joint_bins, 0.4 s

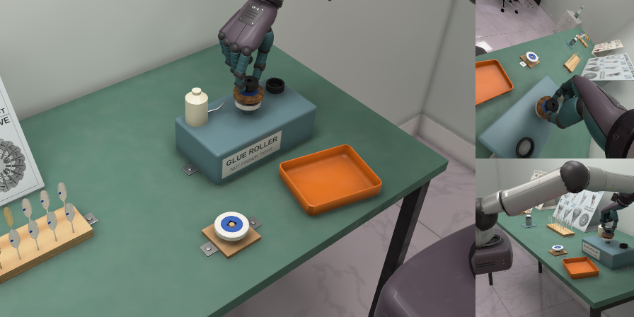R joints 29 68 61 58 -18 83 -98, 613 62 145, 0 1 -100, -37 93 1, 16, tips 15 25 124, 15 68 125, 6 45 63, -10 43 56, -22 42 51. Torso joints 630. Camera -166 581 791, 63 -41 -66, -51 -86 4

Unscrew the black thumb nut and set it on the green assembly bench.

97 141 125 84 106 190 59 3 128 128 128 128 128 128 128 128 128 128 128 128 128 128 128 128
